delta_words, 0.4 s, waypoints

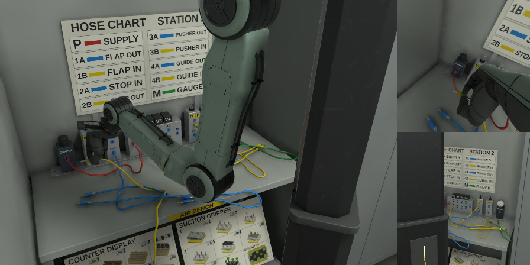R -354 615 975, -24 96 -14, -45 2 89, 0, tips 23 44 129, 25 68 131, 8 54 76, -13 52 67. Base. Camera 733, 0 46 89, 100 0 0

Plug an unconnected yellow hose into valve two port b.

R right 43 up 20 away 95 tipnear 4 cw 25 tipright 1t503522486i504478485m500500499r500500500 B500500500
